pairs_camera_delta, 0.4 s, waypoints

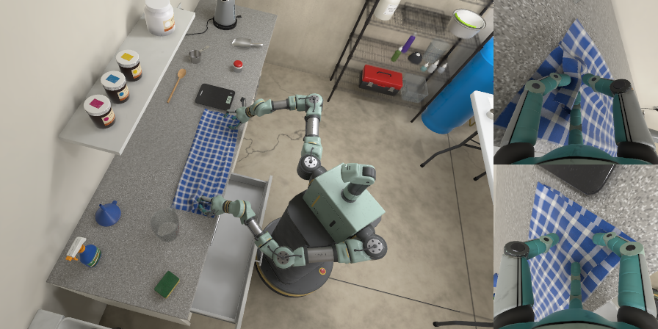R -98 -260 1779, -72 19 67, 64 53 55, 60, tips 0 -38 146, 33 19 147, -33 19 147. L -224 189 1507, -85 -6 53, -38 -62 -69, 23, tips 0 21 147, 16 -9 147, -17 -10 147. Camera 2348, 10 -50 -86

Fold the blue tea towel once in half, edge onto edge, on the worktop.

R: position x=-1 y=+1 z=+2 rotation rx=-0.1 ry=+0.0 rz=+0.0 grip=+3 thumb thumb_x=+0 thumb_y=+0 thumb_z=+0 index index_x=+1 index_y=+3 index_z=+1 middle middle_x=-2 middle_y=+3 middle_z=+0 | L: position x=+1 y=+2 z=+4 grip=-16 thumb thumb_x=+0 thumb_y=-8 thumb_z=+0 index index_x=-8 index_y=+5 index_z=+0 middle middle_x=+8 middle_y=+5 middle_z=+0
